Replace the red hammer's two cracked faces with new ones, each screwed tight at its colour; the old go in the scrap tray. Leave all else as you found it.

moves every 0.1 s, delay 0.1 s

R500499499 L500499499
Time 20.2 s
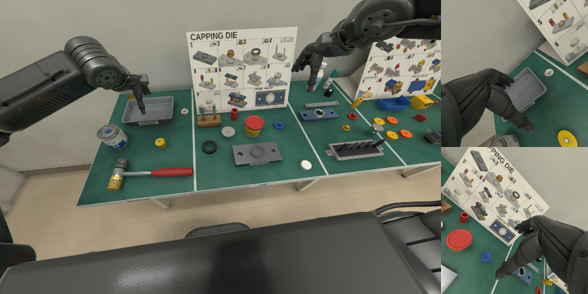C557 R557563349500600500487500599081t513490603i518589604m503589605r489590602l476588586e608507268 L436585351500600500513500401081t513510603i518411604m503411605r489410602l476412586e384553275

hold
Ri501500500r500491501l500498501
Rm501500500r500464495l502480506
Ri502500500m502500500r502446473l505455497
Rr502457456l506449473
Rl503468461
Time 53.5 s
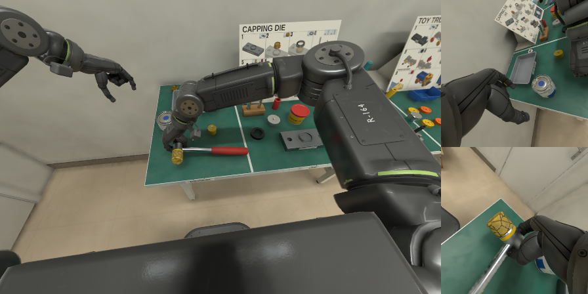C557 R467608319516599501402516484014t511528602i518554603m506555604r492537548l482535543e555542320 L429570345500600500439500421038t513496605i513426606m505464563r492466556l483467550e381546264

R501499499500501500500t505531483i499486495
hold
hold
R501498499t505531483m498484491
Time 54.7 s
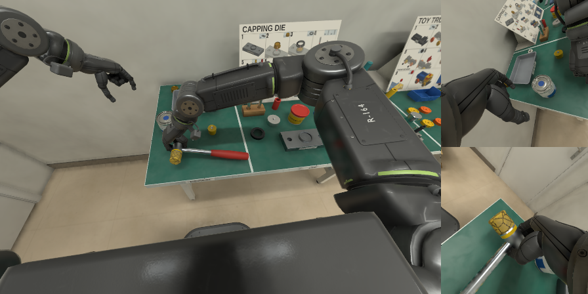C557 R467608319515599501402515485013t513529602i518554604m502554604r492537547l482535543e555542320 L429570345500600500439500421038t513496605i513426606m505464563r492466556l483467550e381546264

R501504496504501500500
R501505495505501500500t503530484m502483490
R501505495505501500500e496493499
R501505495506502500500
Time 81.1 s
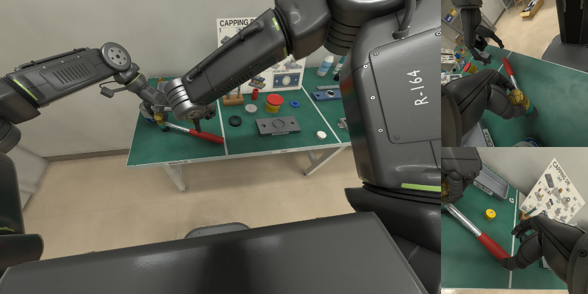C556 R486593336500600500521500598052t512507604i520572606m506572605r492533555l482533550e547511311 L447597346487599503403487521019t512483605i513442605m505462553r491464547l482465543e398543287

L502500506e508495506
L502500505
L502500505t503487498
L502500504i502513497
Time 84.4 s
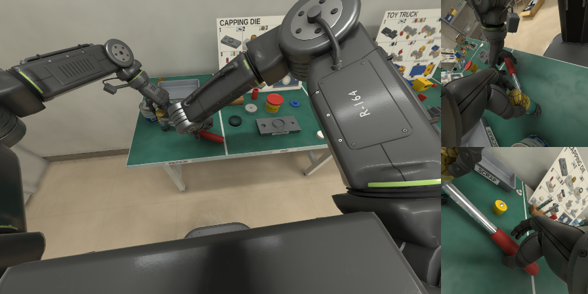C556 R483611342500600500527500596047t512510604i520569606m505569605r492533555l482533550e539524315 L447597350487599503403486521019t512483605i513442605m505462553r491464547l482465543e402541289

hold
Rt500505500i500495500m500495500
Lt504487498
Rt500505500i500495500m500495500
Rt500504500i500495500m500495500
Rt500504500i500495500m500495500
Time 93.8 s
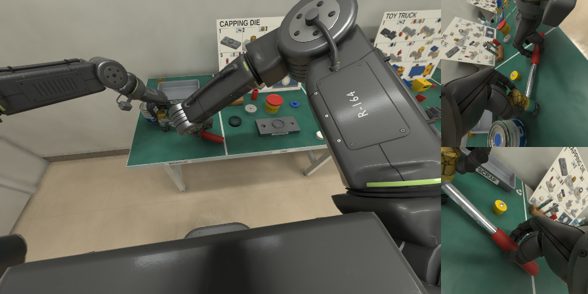C556 R483612342500600500527500596019t513522604i520554606m506554605r491536547l482535543e538525316 L447598350487599503415490448017t510482604i517443605m505462553r491464547l481465542e392535279

L501500499502483499500t504483497i499517495
Lt505484497i501516496
L500500500501496500500i501515496
Lt503485497
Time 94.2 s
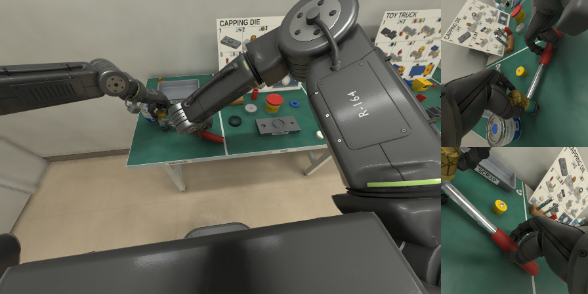C556 R483612342500600500527500596019t513522604i520554606m506554605r491536547l482535543e538524316 L448597350487599503428493431018t510483605i514442605m505462553r491464547l481465542e392531278

Lt503485497i501515496
L500500499i501514496
hold
Lt502486497i502513497
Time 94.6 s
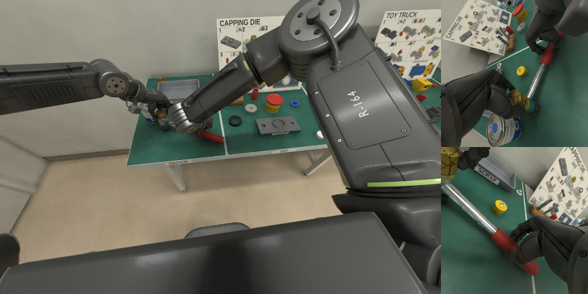C556 R483612342500600500527500596019t513522604i520554606m506554605r491536547l482535543e539524316 L448597350487599503428493431019t512484605i513442605m505462553r491464547l481465542e392530278

Lt502487497
Li501512497
Lt501488497
Lt501488498
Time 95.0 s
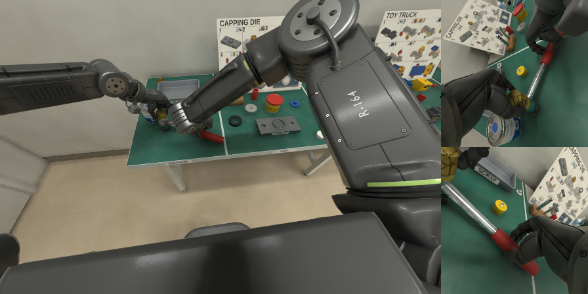C556 R483612342500600500527500596019t513522604i520554606m506554604r491536547l482535543e539524316 L448597350487599503428493431019t512483605i513442605m505462553r491464547l481465542e392530277

Li502511498
Rt503517495i498488496m499494499
Lt501489498
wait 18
Rt502517495i499489496m500493497 L500500500500496500500
L500500500501490500500
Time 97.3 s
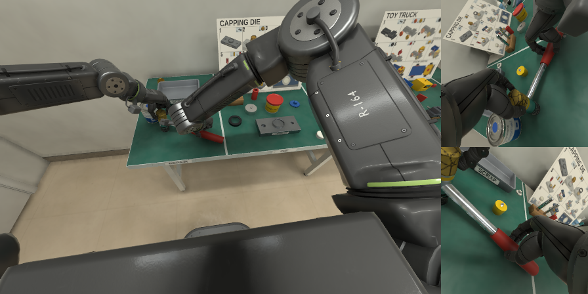C556 R483612342500600500527500596019t513522604i519554606m505554605r491536547l482535543e539524316 L448597350487599503428493430019t513483605i513442606m505462553r491464547l481465542e392530277

L501500499502485500500
L501500499503481500500
L501501499503480500500
L501500499503479500500
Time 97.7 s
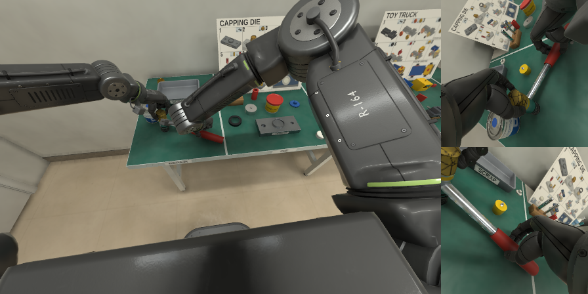C556 R483612342500600500527500596019t513522604i520554605m506554605r491536547l482535543e538524316 L447597350487599503438494422019t512483605i513442606m505462553r491464547l481465542e392529277

L501500500502479499500
L501500500503479499500
L500500500503479500500
L501500499503479500500
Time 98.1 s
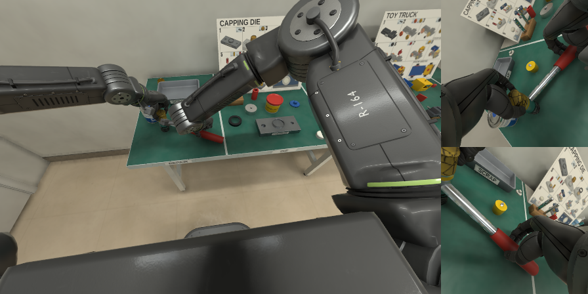C556 R483612342500600500527500596019t513522604i520554605m506554605r491536547l482535543e539524316 L448597351487599503458497410019t512483605i513442606m505462553r491464547l481465542e393528278

L501500499503479500500
L501500499503479499500
L501500499502479499500
L501500499502479499500
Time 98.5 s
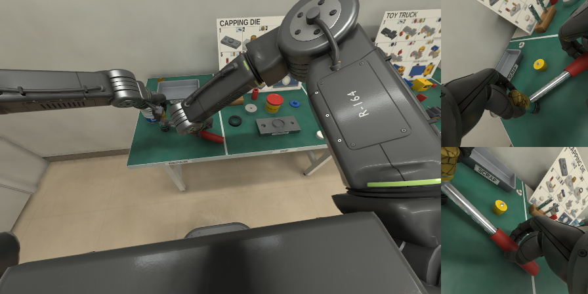C556 R483612342500600500527500596019t513522604i520554605m506554605r491536547l482535543e539524316 L447597351487599504479501402019t512483605i513442606m505462553r491464547l481465542e394528279

L501500499502479500500
L501500499503478500500t503489498
L501500500503478500500
L501500500503479500500
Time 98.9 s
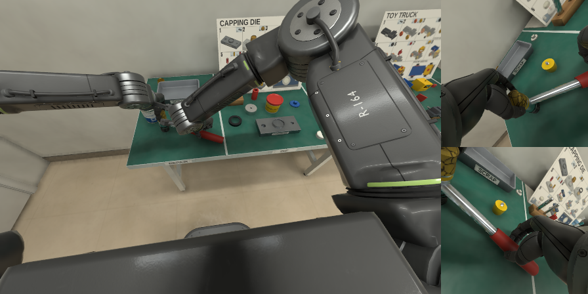C556 R483612342500600500527500596019t513521604i520553605m506554605r491536547l482535543e539524316 L447597351487599503502504400019t511483605i513442606m505462553r491464547l481465542e396529282

L501500499502482500500
L501500499
hold
hold
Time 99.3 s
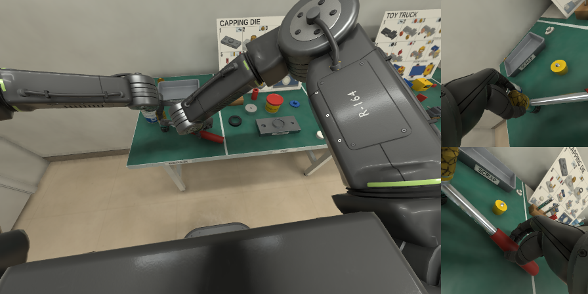C556 R483612342500600500527500596019t513521604i520553605m506553605r491536547l482535543e539524316 L447597351487599504522507403019t512483605i513442606m505462553r491464547l481465542e399529285

hold
hold
L501501499500495500500
L501501499501486499500
L501501499502478499500
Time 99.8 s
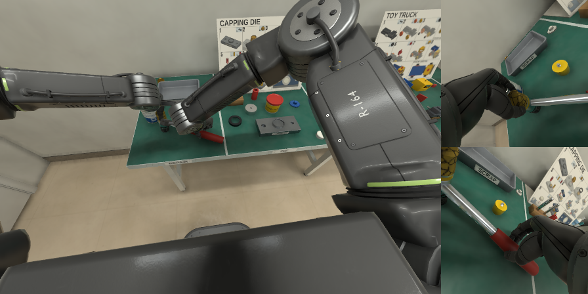C556 R483612342500600500527500596019t513521604i520553605m506553605r491536547l482535543e539524316 L447597351486599504524507403019t512483605i513442606m505462553r491464547l481465542e400529285

L501501499503473499500
L501500499504471499500
L501500499504469499500t504489498
L501500499504463499500
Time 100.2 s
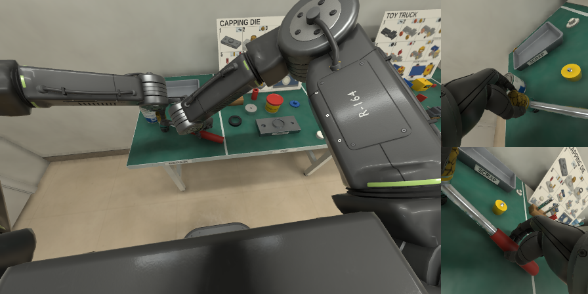C556 R483612342500600500527500596020t513521604i520553605m506553605r491536547l482535543e539524316 L447597351487599503548509413019t512483604i513441606m505462553r491464547l481465542e404529289

L501500499505458499500
L501500499506455499500
L501499499505465500500
Lt503492499
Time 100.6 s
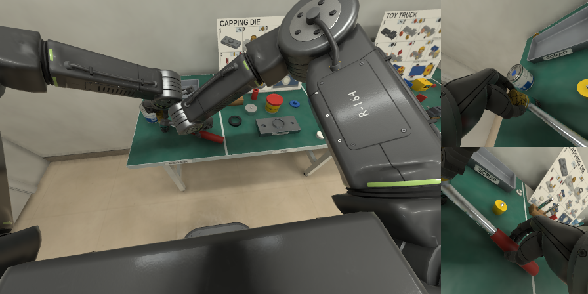C556 R483612342500600500527500596020t513521604i520553605m506553605r491536547l482535543e539524316 L447597351487599503579512440018t512482604i513440606m505462553r491464547l481465542e420518294

L501500499501490500500
hold
hold
hold
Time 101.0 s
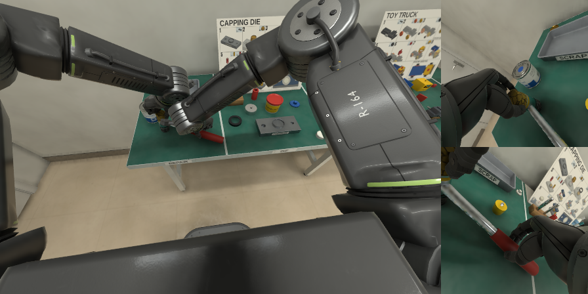C556 R483612342500600500527500596020t513521604i520553605m506553605r491536547l482535543e539524316 L447597351487599503589514456018t513482605i513440606m505462553r491464547l481465542e427515296

L501498500500500500500
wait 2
L501498499e504497500
hold
L501497499
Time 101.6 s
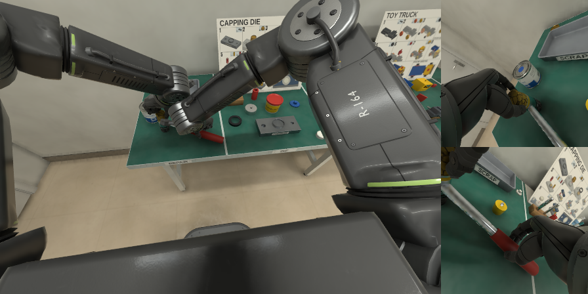C556 R483612342500600500527500596020t512521604i520553605m506553605r491536547l482535543e539524316 L447596351486599503589514456018t513482605i513440606m505462553r491464547l481465542e427515295

hold
hold
L502497499
Lt501491498i501512497
L501498499
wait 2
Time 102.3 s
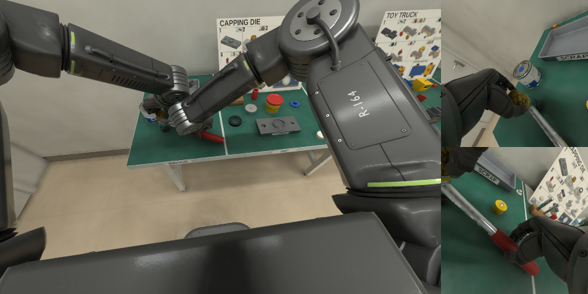C556 R483612342500600500527500596020t512521604i520553605m506553605r491536547l482535543e539524315 L446596350486599503589514456018t514483605i513441606m505462553r491464547l481465542e428514295

hold
hold
hold
Lt500490498
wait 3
L502498500
L502499500
hold
hold
L501499499
hold
hold
Lt500493499i501509498
Rt503518495i499491497m499494498 Lt500498500i500502500
Lt500501500i500499500
Lt500501500i500499500
Lt500502500i500499500
Lt500503500i500498500
Lt500503500i500497500
hold
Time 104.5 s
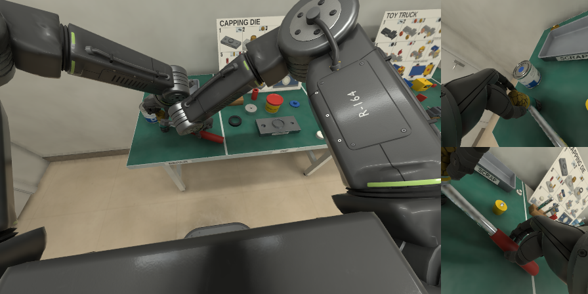C556 R483612342500600500527500596020t513521604i520553605m505553605r491536547l482535543e538524316 L447596350487599503589513456023t513485605i512437606m505462553r491464547l481465542e428514295

L500500500t500500499m500501504r500502502l501501502
Lt500499500m500500505r500501502l501502504
Li500500499m500500506r500502506l500501503
Lm500500505r500500504l500501505
Lm500501504r500500502
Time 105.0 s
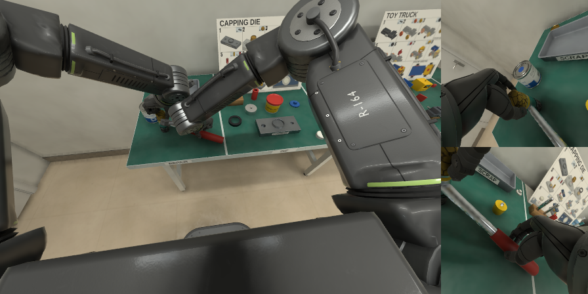C556 R483612342500600500527500596020t513521604i520553605m505553605r491536547l482535543e538524316 L446596351487599503589513456024t513486605i512435606m505463557r491465550l482467545e428514295

Lr500500502
Lm500500502
Ll500500501
Lr500500502
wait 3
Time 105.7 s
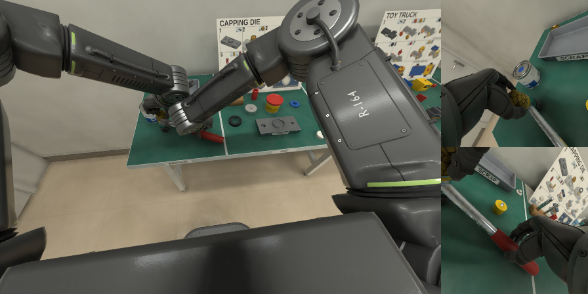C556 R483612342500600500527500596020t513521604i520553605m505553605r491536547l482535543e538524316 L446596351487599503589513456024t513486605i512435605m505463562r491466555l482467550e428514295

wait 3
L500500499
hold
hold
L500500500500503500500
L500500500498514501500
L501499499497526501500
L501499499495536501500
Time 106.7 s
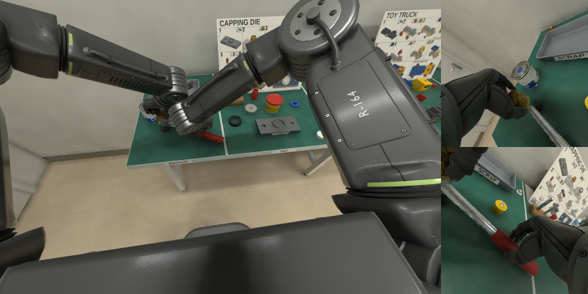C556 R483612342500600500527500596020t513521604i520553605m505553605r491536547l482535543e538524316 L446597351486599503585513450024t513486605i512435605m505463562r491466555l482467550e427514295

L501500498495540501500
L501500498494542501500
L501500498495542501500
L501499498495542501500
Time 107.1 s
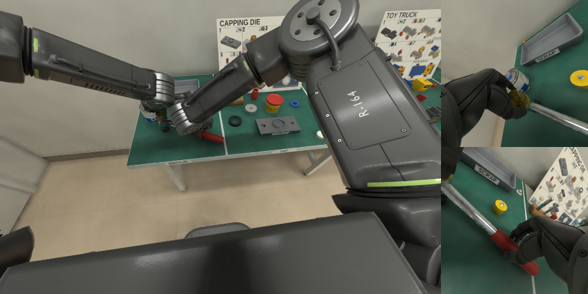C556 R483612342500600500527500596020t513521604i520553605m505553605r491536547l482535543e539524316 L447597351487599503557510418024t513486605i512435605m505463562r491466555l482467550e419512291

L501499499495542501500
L501499499494542501500
L501499499494542501500
L500499499495542501500
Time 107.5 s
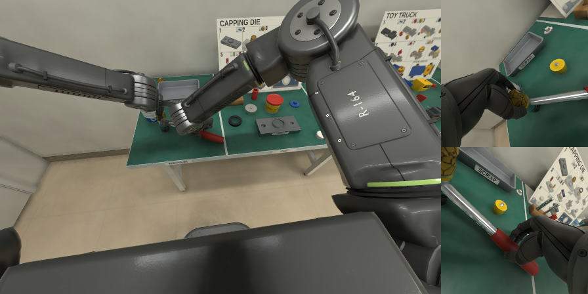C556 R483612342500600500527500596020t513521604i520553605m505554605r491536547l482535543e539524316 L447597350487599503514505401024t513486605i512435605m505463562r491466555l482467550e409512285

L500499499495542501500
L500499500495540501500
L501499500495539500500
L501498501496538500500
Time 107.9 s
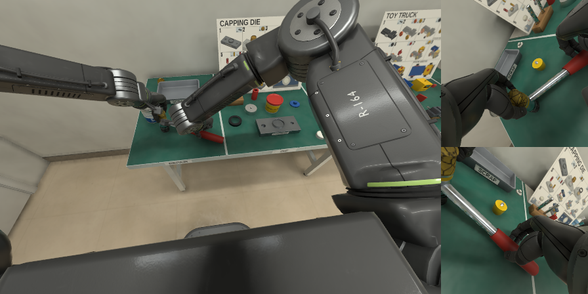C556 R483612342500600500527500596020t513521604i520553605m505554605r491536547l482535543e539524316 L447597350486599502469498405024t513486605i512435605m505463562r491466555l482467550e403512280

L501498501496537500500
L501498501497536500500
L501499501496535501500
L501499500496533500500
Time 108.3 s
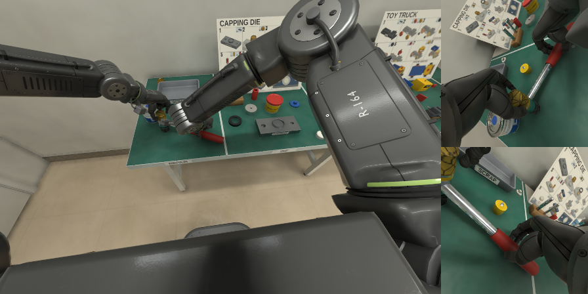C556 R483612342500600500527500596020t513521604i520553605m505554605r491536547l482535543e538524316 L447597350487599503435493424024t513486605i512435605m505463562r491466555l482467550e400515279

L501499499497525500500
Li500501500
hold
hold
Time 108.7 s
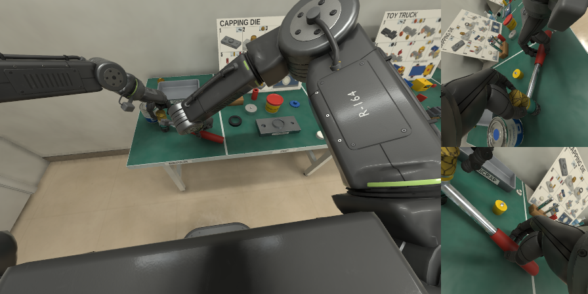C556 R483612342500600500527500596020t513521604i520553605m505554605r491536547l482535543e539524316 L448597350487599503418491443024t513486605i512436605m505463562r491466555l482467550e395525279

L501500499
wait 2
L502500499t500495499i500504500
hold
Lt500499500i500504500
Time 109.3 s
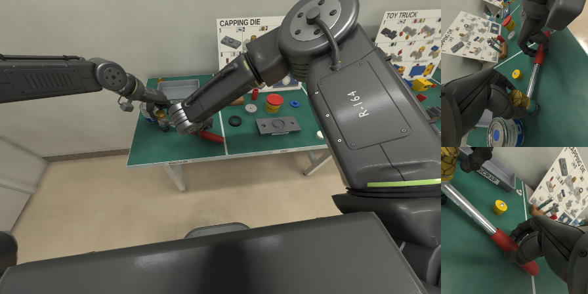C556 R483612342500600500527500596020t513521604i520554605m505554605r491536547l482535543e539524316 L448597350487599503418491444023t513485605i512437605m505463562r491466555l482467550e395526279

L501499500i500504500
Li500504500
Li501500500
Lt501494499i501504499m500500499r500500499
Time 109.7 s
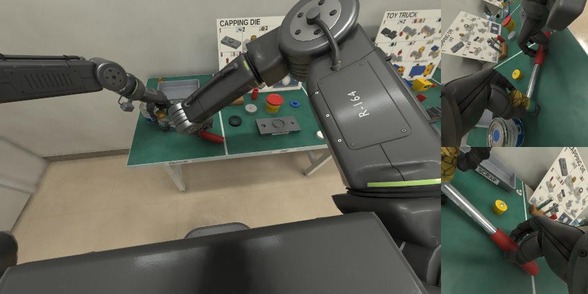C556 R483612342500600500527500596020t513521604i520554605m505554605r491536547l482535543e539524316 L448597350487599503418491444021t513485605i513440605m505463562r491466555l482467550e395526279

Lt500489498i501508498m500500497r500500497l501499498
hold
Lm500500497
Li501508499m500500497r500500498l500500498
Lr500500498
Lm500500497r500500498l500500498
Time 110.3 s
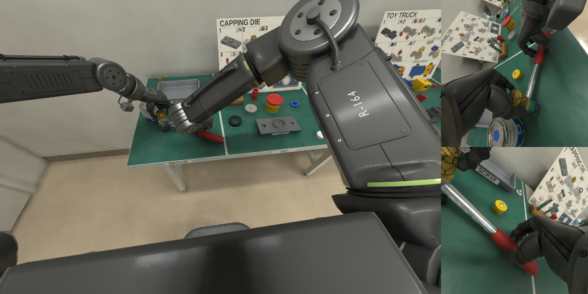C556 R483612342500600500527500596020t513521604i520554605m505554605r491536547l482535543e539524316 L448597350487599503418491444019t512484604i513441605m505463558r491466552l482466547e395526279

hold
Li501508498m500500498r500500498l500499498
Lm500500498
hold
Lm500499498r500499498l500499498
hold
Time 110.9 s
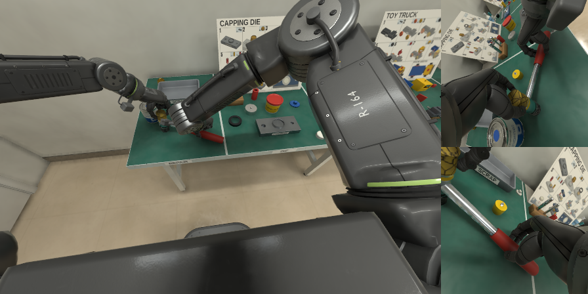C556 R483612342500600500527500596020t513521604i520554605m505554605r491536547l482535543e539524316 L448597350487599503418491444019t512484604i513441605m505463554r492466549l482465544e395526279

hold
hold
Lr500499499
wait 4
L501499499501494500500
L501499499502483500500
L501499499504472500500
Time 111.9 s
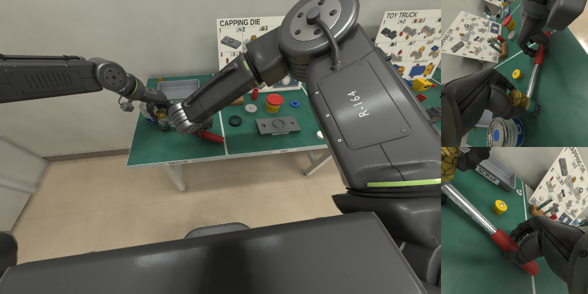C556 R483612342500600500527500596020t513521604i520554605m505554605r491536547l482535543e539524316 L448597350487599503418491443019t512484604i513441605m505462553r492464547l482465543e395525279

L501499499505466499500
L501499499505462499500
L501499498505458498500t502491498
L501499499506454498500
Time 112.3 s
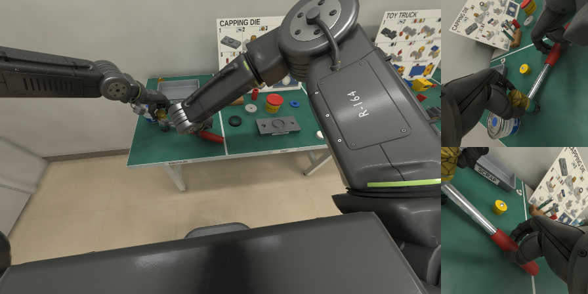C556 R483612342500600500527500596020t513521604i520554605m505554605r491536547l482535543e539524316 L448597350487599503441494419019t511483604i513441605m505462553r492464547l482465543e400514279

L501499500507451498500
L501499501508450499500t503491499
L501499501508449499500
L501499500508449499500
